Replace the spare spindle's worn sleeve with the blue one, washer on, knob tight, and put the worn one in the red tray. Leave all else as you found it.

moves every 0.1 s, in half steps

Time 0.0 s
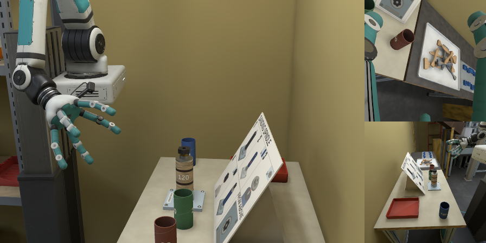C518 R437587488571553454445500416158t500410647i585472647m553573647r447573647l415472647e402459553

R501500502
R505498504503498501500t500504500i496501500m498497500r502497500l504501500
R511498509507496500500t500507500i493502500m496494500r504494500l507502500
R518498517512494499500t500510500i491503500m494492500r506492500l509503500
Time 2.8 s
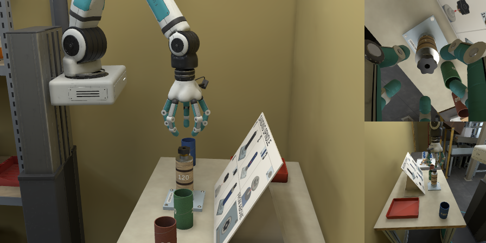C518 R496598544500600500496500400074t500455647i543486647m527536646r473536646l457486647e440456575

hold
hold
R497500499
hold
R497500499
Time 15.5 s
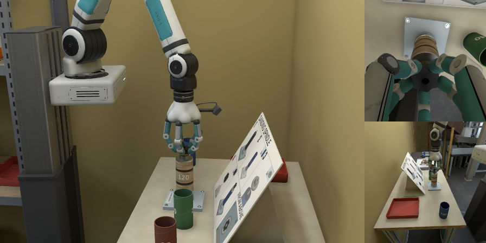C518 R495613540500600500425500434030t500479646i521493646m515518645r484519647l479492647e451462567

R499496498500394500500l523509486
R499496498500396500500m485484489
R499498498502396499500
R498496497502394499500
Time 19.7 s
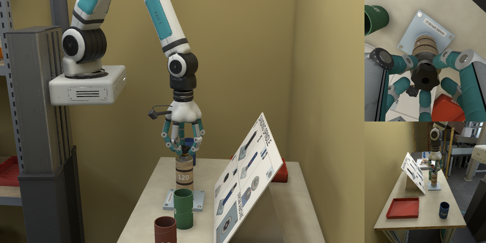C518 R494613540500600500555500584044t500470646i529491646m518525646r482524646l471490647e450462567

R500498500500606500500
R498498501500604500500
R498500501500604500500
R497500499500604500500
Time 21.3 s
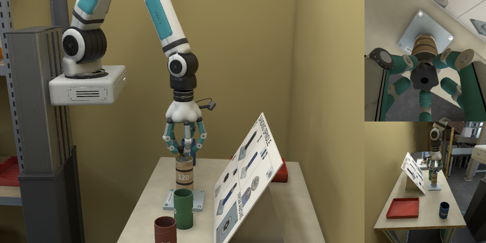C518 R494613540500600500449500414044t500470646i529490646m518525646r482524646l471490647e451462567

R497500499500604500500
R498500501500604500500
R498498501500604500500
R498498501500604500500
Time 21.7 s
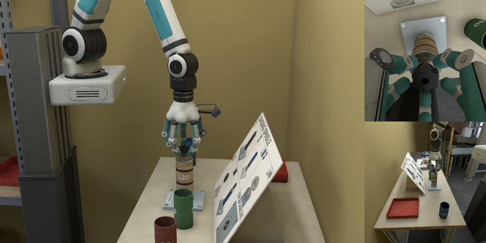C518 R494613540500600500404500474044t500470646i529490646m518525646r482524646l471490647e451462567

R497498499499604498500
R497500499499592498500
R497498499500554500500
hold
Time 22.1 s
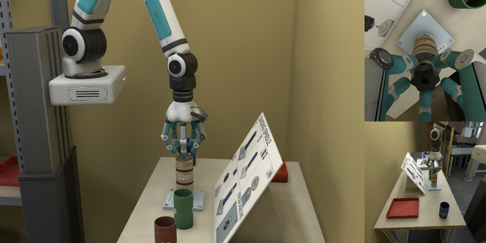C518 R494613540500600500406500534044t500470646i529491646m518525646r482524646l471490647e450462567

hold
Rm500501500l501501499
R500500500500498500500t500503500i497501500m498498500r502497500l505502499
R498500501500494500500t500504500i496502500m498497500l505502500
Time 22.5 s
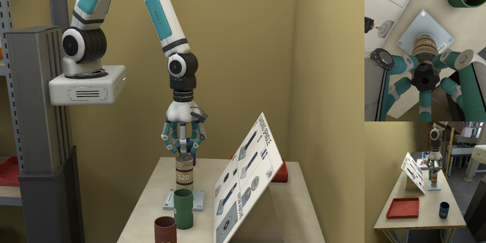C518 R495613540500600500406500534041t500472646i527491646m517524646r483523646l474491646e451462567

R498498501500490500500i496502500r503497500
R497498499500478500500t500504500i496501500m498497500r503496500l504501500
R497498499500460500500t500499500i496501500m498497500l505501500
R497498499500432500500i495501500r503496500l501500500
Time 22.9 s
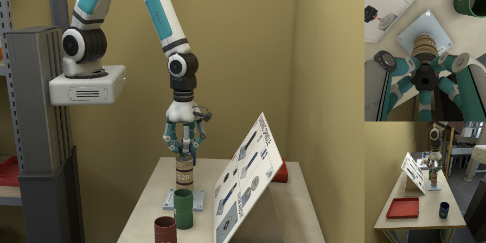C518 R494613540500600500401500512035t500473647i524493647m515521646r485520647l477492647e451462567

R498498501500408500500i500499500m498497501r500501500
R498500501500398500500m498497500
R497500499500396500500i497500499m500500499r501499499l502501499
R499500498502396499500t500505498i489503496m496494496r506492496l509504496
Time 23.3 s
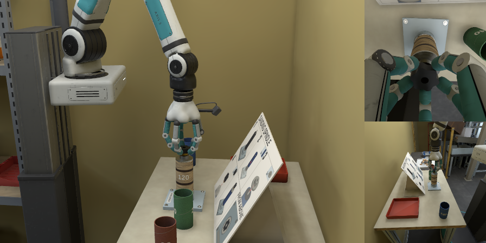C518 R494613540500600500419500441035t500473646i525493647m513521646r486520647l477492647e451462567

R500498500502396499500t500511495i481505491m492486492r511485491l517506491
R498498501500396500500t500515493i475507486m488481488r514480487l523508487
R498498501500394500500r514481487
R498498501500394500500i475508486
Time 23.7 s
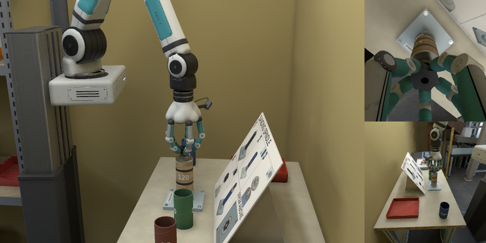C518 R494613540500600500483500401029t500476645i523493647m512519645r487517646l479492646e451462567

R498496501500396500500
R498496501500396500500
R498498501500394500500i476508486
R498496501500394500500
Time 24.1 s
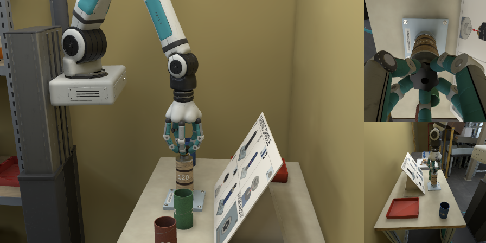C518 R495613540500600500557500418029t500477645i523493647m512519645r487517646l479492646e451462567

R498496501500396500500
R497498502500396500500
R496496501500396500500
R496496501500394500500
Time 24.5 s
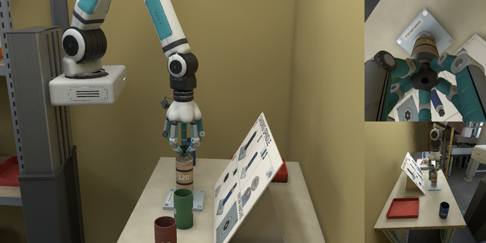C518 R495613540500600500598500481029t500477645i523493647m512520645r487517646l479492646e450462567

R497498499500394500500
R497496499500396500500
R497496499500396500500i476509486m490481489r514483488l521509488
R497498499500396500500
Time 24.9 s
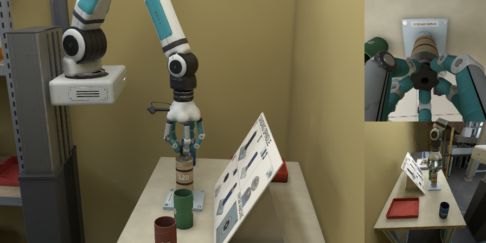C518 R495613540500600500584500555029t500477645i523493647m512520645r487517646l479493646e450462567

R497496499500394500500
R497496499500394500500
R497498499500396500500
R497498499500396500500
